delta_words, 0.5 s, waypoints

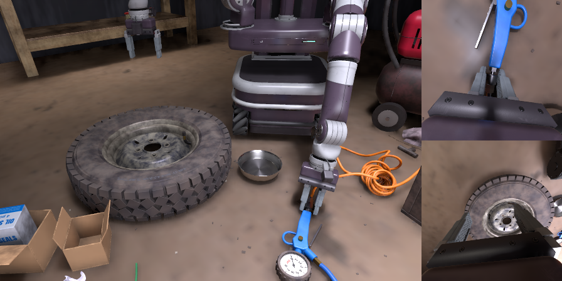R -251 266 1051, 0 100 0, 99 0 -16, 94. L 260 592 578, -19 95 -26, -91 -7 41, 27. Camera 614, -2 53 85, 100 4 0

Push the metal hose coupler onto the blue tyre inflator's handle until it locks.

R right 0 tipaway 0 L left 4 near 9 tipaway 0 close 10
